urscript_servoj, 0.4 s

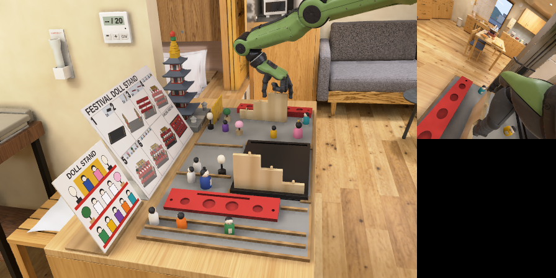R joints 64 30 3 -106 166, 448 -481 118, -4 -7 -100, -96 28 2, 55, tips 15 -1 124, 15 95 125, 6 43 74, -10 40 66. Torso joints 879. Base. Camera 531 815 592, 13 -89 -45, -99 -11 -7
servoj([1.1100, 0.5246, 0.0507, -1.8493, 2.9006])
rq_move(109)
set_thumb([0.015, -0.001, 0.124])
set_index([0.015, 0.095, 0.125])
set_middle([0.006, 0.043, 0.074])
set_ring([-0.010, 0.040, 0.066])
set_torso([0.879])
set_base([0.000, 0.000, 0.0000])

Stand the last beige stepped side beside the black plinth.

servoj([1.1070, 0.5252, 0.0572, -1.8532, 2.8995])
rq_move(132)
set_thumb([0.015, 0.005, 0.124])
set_index([0.015, 0.087, 0.125])
set_base([0.000, 0.000, -0.0001])
